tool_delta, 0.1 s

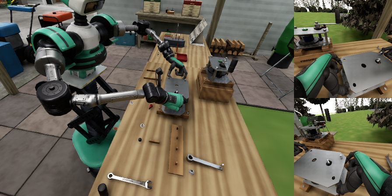R 164 474 582, 14 74 65, 98 -2 -20, 39, tips 15 9 115, 15 83 115, 6 44 74, -10 40 66, -22 39 59. L 206 463 785, -9 79 -60, -98 2 17, 40, tips 14 -10 117, 15 -86 119, 6 -44 74, -10 -40 66, -21 -39 60. Base. Camera 1447, 3 62 78, 100 -5 0

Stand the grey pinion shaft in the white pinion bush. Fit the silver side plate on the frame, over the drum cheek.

R504499503501500498498t501500500i503498501m500500500r500500500l500500500 L503501502500501501500t504501500i502501500m500500500l500500500 B500500500
